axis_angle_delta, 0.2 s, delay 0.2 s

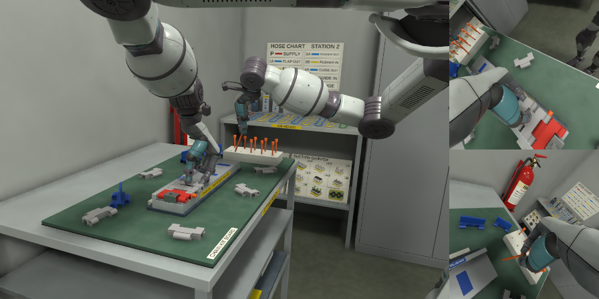R 742 -183 161, 0 -10 -100, 79 -61 6, 0, tips 22 45 153, 25 72 155, 9 55 80. L 610 165 78, -1 41 -91, -1 91 41, 15, tips 21 -33 153, 23 -84 155, 8 -54 90. Base. Camera -131 793 424, 68 -69 -25, -71 -71 2

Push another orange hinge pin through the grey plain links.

right position: -6.2 7.0 -1.6; rotation: 0.67 -0.60 -0.44 17.8; thumb: 0.1 0.8 -0.2; index: 0.1 -0.8 -0.2; middle: 0.0 0.1 -0.1
left position: -0.2 0.2 0.3; rotation: 0.44 -0.90 0.09 0.3; gripper: 1.4; thumb: 0.0 0.1 0.0; index: -0.1 0.2 -0.1; middle: 0.0 0.0 0.1
base: 0.0 0.0 0.0
